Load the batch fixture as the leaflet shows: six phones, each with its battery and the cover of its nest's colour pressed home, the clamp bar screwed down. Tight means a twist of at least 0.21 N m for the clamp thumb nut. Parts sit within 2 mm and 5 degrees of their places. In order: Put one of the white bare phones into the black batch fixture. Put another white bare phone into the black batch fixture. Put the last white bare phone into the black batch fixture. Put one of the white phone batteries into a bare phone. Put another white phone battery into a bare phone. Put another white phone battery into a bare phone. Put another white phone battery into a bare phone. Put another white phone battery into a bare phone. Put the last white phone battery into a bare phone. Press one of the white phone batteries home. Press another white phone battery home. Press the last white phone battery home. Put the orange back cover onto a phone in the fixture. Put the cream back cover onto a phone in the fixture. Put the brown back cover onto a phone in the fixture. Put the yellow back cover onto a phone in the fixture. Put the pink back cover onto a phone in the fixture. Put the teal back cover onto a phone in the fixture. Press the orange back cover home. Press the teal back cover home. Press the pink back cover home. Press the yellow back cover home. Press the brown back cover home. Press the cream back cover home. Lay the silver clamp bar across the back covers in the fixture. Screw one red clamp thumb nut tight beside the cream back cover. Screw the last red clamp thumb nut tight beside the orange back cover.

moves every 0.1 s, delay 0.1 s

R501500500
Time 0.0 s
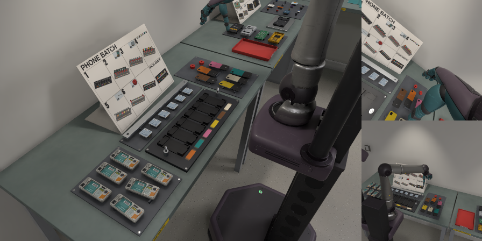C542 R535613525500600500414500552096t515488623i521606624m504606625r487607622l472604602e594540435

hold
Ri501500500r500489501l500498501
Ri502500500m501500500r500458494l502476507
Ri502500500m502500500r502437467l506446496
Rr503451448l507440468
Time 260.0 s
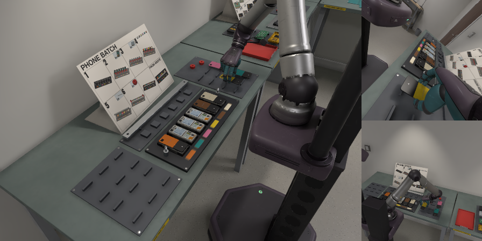C542 R558672519496600494444492417040t515519624i524574625m507574625r489542556l478542551e586560488

R485489477501499500500
R480495469
R476497461501499500500
R472498454502499500500
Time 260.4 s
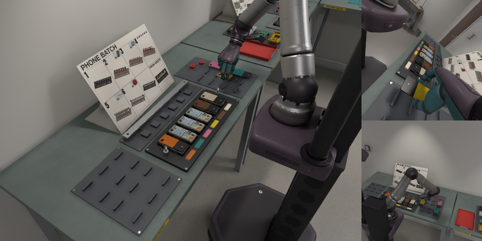C542 R553668513496600494445493417040t515519624i524574625m507574625r489542556l478542551e586556482

R469498450
R467499448502499500500t502513498m499494499r500501500e489487472
R466500449502499499500
R466501449
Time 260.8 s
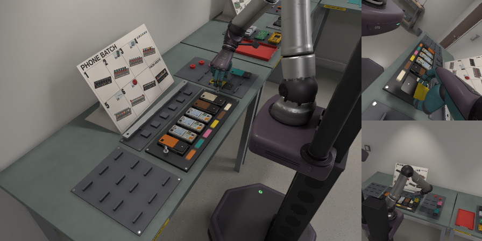C542 R543667498496600496446495416040t515519624i524574625m507574625r490542556l478542551e583551474

R467502449502499500500
R466501449502499500500
R466500449502498500500
R467499453
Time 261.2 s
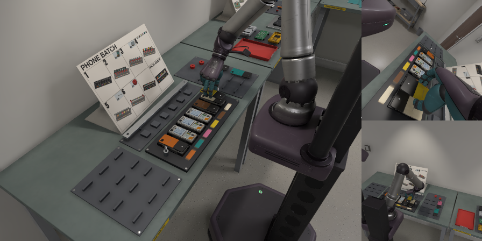C542 R532668481497600498447497415040t515519624i524574625m506574625r490543556l478542551e580548466

R472499458501499500500
R479501466
R484504474501500500500
R490510483
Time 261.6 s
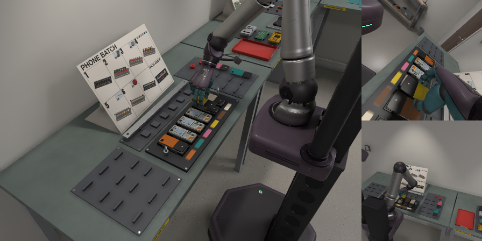C542 R522668467498600500448499414040t515519624i524574625m506574625r490543556l478542551e578547461

R494515490
R497519496
R499520499
R500519500
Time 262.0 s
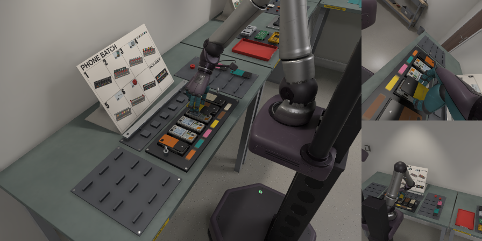C542 R519672463498600501448500415040t515519624i524574625m506574625r490543556l478542551e575548463

R501516500
R501510500
hold
hold
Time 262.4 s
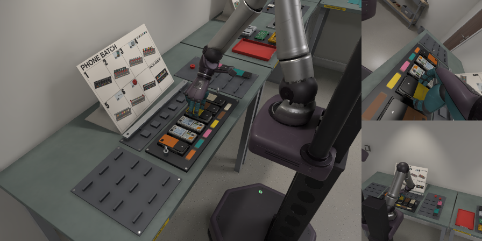C542 R519678463498600501448500415040t515519624i524574625m506574625r490543556l478542551e572551468

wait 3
Rt500513498
hold
hold
R501500500
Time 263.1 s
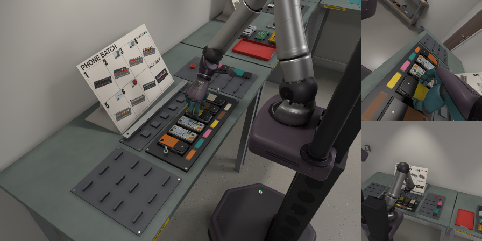C542 R519678463498600501448499415040t515519624i524574625m506574625r490543556l478542551e572551468

R501500500501499500500
R501501500
R501501499
R500502499
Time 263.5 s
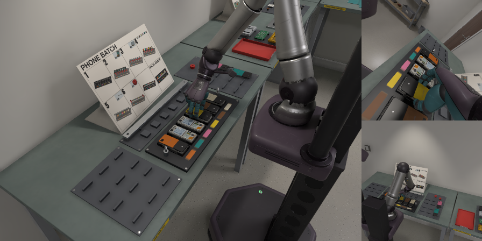C542 R519679463498600501449500414040t515519624i524574625m506574625r490543556l478542551e571552468

hold
hold
R501500500
hold
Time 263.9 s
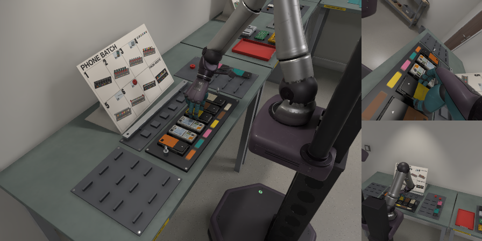C542 R518679463498600501449500414040t515519624i524574625m506574625r490543556l478542551e571552469

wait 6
R501499499499501500500
hold
R502500500
hold
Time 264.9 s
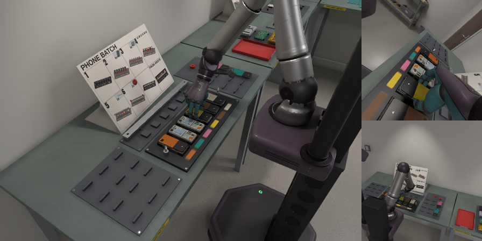C542 R519679463498600501448500415040t515518624i524574625m506574625r490543556l478542551e571552469

R502501500500500501500
R501501500
hold
hold
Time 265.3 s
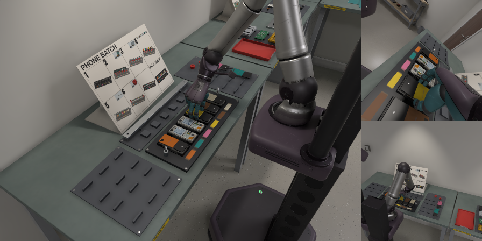C542 R519680463498600501448499415040t515518624i524574625m506574625r490543556l478542551e571552469

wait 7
Rt501507499i499497500m500497499
Rt500499500i500499500m500499500
Rt500498500i500502500m500502500
Rt500497500i500503500m500503500
hold
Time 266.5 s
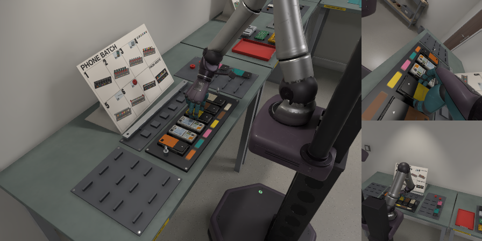C542 R519680463498600501448499415043t515516624i524575625m506575625r490543556l478542551e571552470

Rt500499500
Rm500501500
Rm500501500
hold
Rm500501500
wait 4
R501496500
R501490500
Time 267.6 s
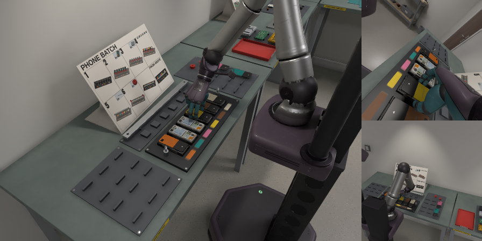C542 R519680463497600501448499415047t515515624i524577625m506577625r490543556l478542551e571552470

R501482500r500499502l500499501
R501477501t500501500r500498503l500498504
R502475505r501497504l501497504
R504476511r500499506l501499505
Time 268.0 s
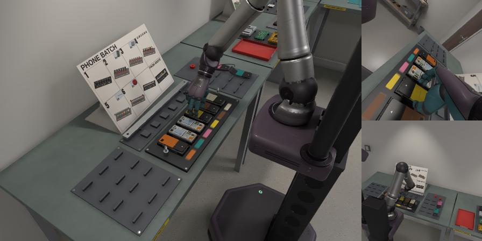C542 R519674463497600501448499414047t515515624i524577625m506578625r490541559l478540553e573550466

R507482520500500499500
R510488528r500500504l500500503
R512495538r500500502
R513500546501499499500r500500502l500500502
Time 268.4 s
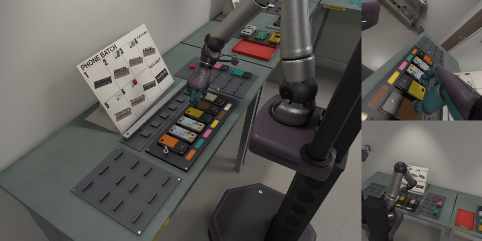C542 R521668470498600501448500414047t515516624i524577625m506578625r490540565l479539558e577548463

R516501553
R518501557e497510520
R519500560501499499500
R519500561t500498500i500503500m500502500
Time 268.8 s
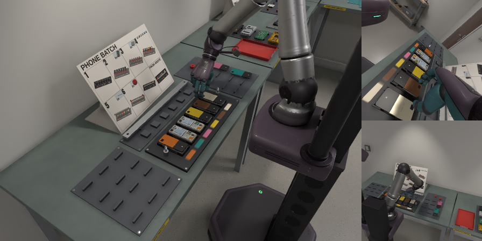C542 R525669487499600501449501414047t515516624i524577625m506578625r490541566l478539559e577550469

R520500561502499499500
R521500561m500502500
R521500560502500499500
R519499560501500499500
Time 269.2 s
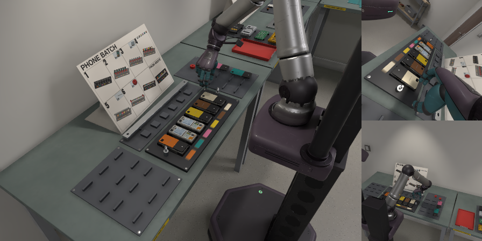C542 R532669507499600503450502414051t515514624i524580625m506580625r490541566l478539559e576555477

R518499559501499498500
R518499559
R517498558502499499500
R517497559
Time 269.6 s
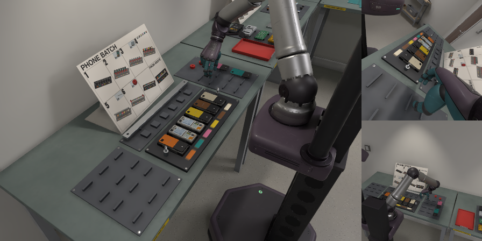C542 R538669527501600503450503413051t515514624i524580625m506580625r490541566l478539559e577562487

R517497559502499499500
R519499559e499532530
R519499555
R518499550501500499500
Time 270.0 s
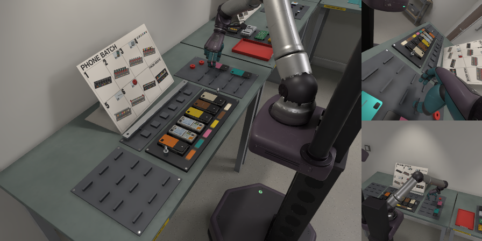C542 R543668547502600505451505413051t515514624i524580625m506580625r490541566l478539559e577571497

R515501542
R512504535502500499500
R508511526
R505518518
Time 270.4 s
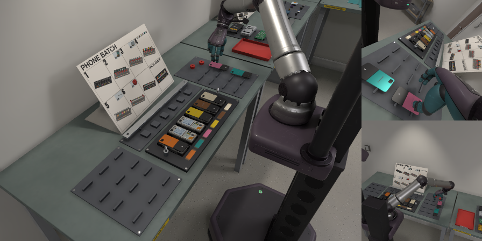C542 R548669561503600506451506413051t515514624i524580625m506580625r490541566l478539559e578581505

R502523509
R502525504
R501522500
R500517499
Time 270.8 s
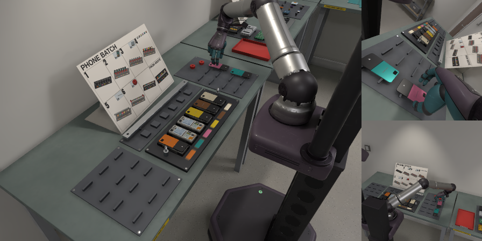C542 R549676565503600506451507413051t515514624i524580625m506580625r490541566l478539559e578589509

R500510499
hold
hold
hold
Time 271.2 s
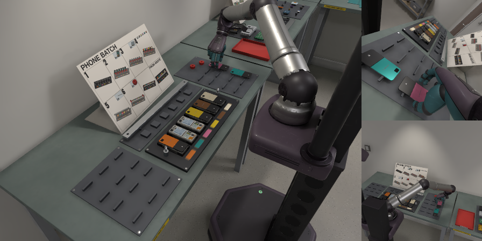C542 R549680565503600506451507413051t515514624i524580625m506580625r490541566l478539559e578591510

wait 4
R500499498
hold
hold
R500499498
hold
hold
hold
R500501499
R500503499
R500504499
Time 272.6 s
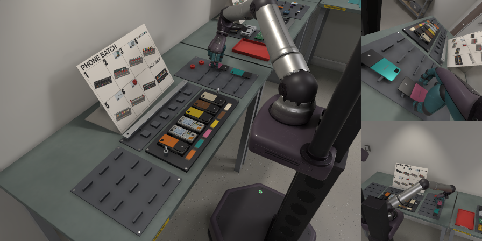C542 R549680565503600506451507413051t515514624i524580625m506580625r490541566l478539559e578590510

R501504499
R501504498
R501504498
hold
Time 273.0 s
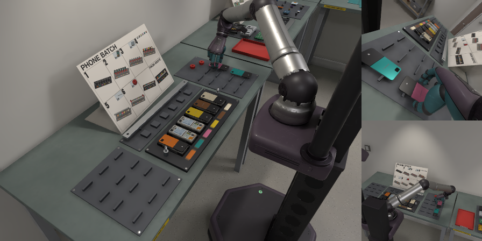C542 R549682565503600507451507413051t515514624i524580625m506580625r490541566l478539559e578591510

hold
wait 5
R501500499
R501501500
hold
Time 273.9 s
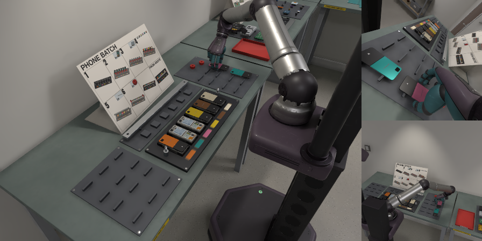C542 R549682564503600506451507413051t515514624i524580625m506580625r490541566l478539559e578592510

hold
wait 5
Rt500505500i500495500m500495500
hold
Rt500505500i500495500m500495500
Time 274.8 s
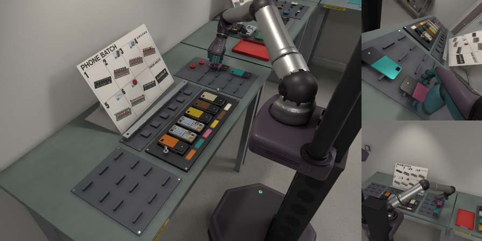C542 R549683565503600506451507413049t515515624i524579625m506579625r490541566l478539559e578592511

Rt500504500i500495500m500495500
Rt501500500i500499500m501500500
Rt501505499i500498499m500499499r500500499
Rt501511498i499496499m500497499r500500497l501500497
Rt501514498i499494499m499494499
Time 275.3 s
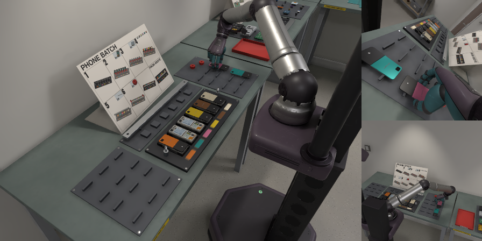C542 R549683565503600506451507413042t515518624i524575625m506575625r490541565l479539559e578592511

Rt500512498r500500497
Rt500512498i500492499m500493498r500500497l500500498
Rl500500498
Rr500500497l500501498
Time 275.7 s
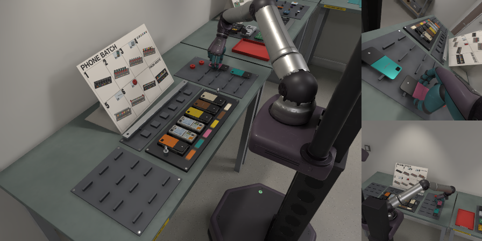C542 R549683565503600506451507413040t515519624i524574625m506575625r490540561l479539556e578592511

Rt501513498i499494499m500494499l501501498
Rr500501497l500501498
hold
R500495499r500501498l500501498
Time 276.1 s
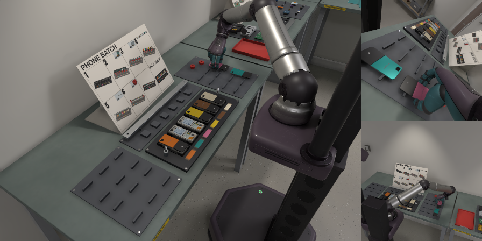C542 R549683565503600506451507413040t515519624i524574625m507575625r490541558l479541553e578592511

R500491499
R501486499
R502482499r500501499l500501499
R502476498
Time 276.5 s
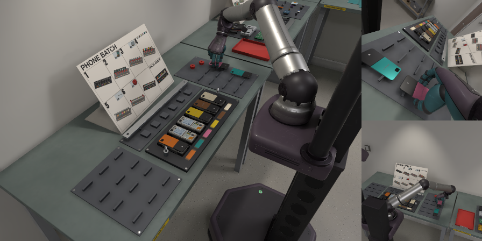C542 R549680565503600507451507413040t515519624i524574625m507575625r490542557l479541551e578591510

R501471497
R499470494
R497473491
R494480483
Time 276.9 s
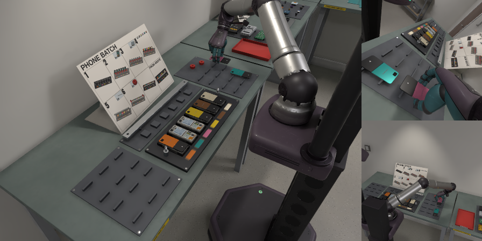C542 R549672564503600507451507413040t515519624i524574625m507575625r490542556l478542551e579587508

R492488474499500500500e495477484
R489494462
R486497454499500501500
R483498447
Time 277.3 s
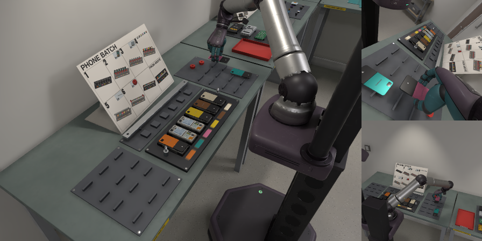C542 R546668556503600506451507413040t515519624i524574625m507575625r490542556l478542551e578579503

R481499443499500501500
R479500440499500501500
R479499438
R478498438498501501500e495473469
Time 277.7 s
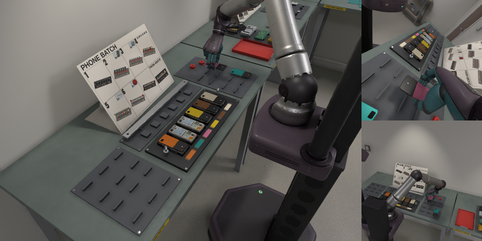C542 R540668537502600505451505413040t515519624i524574625m507575625r490542556l478542551e577568494

R479497439
R479498440498501501500
R480499441
R481500441499500502500
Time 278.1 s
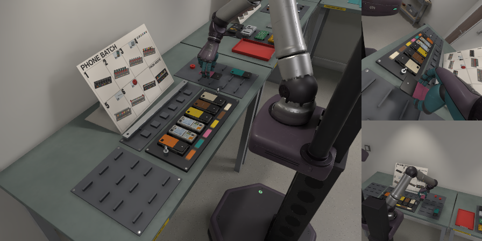C542 R532667517501600504450504413040t515519624i524574625m507575625r490542556l478542551e575559484

R481500440499500502500
R481500441
R481500441499501501500
R481500443499501501500
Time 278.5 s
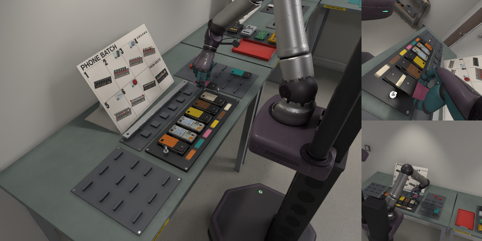C542 R526668498500600503450502413040t515519624i524574625m507575625r490542556l478542551e576554475

R481500443
R481500442499500501500
R482500441498500501500e496492478
R482500440498500502500
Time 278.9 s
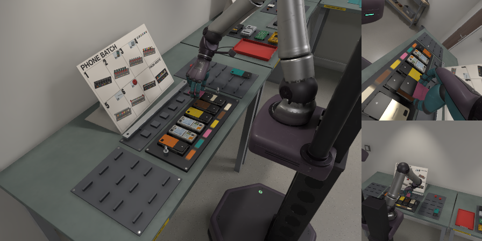C542 R519668479499600502450501414040t515519624i524574625m507575625r490542556l478542551e575550468

R483499441
R484499446499501502500
R486499453
R489502462
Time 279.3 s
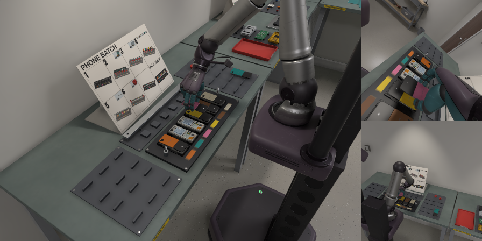C542 R513668460497600501449499414040t515519624i524574625m507575625r490542556l478542551e574548461

R491506470
R494510480
R497514487
R499517493
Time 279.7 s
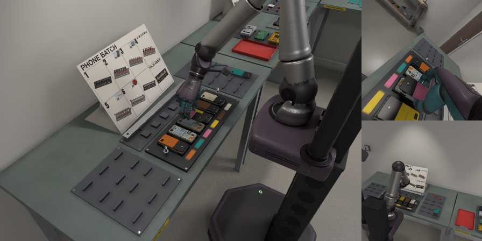C542 R510670451497600500449499414040t515519624i524574625m507575625r490542556l478542551e572548459

R500519497
R500518498
R500515499
R500510500
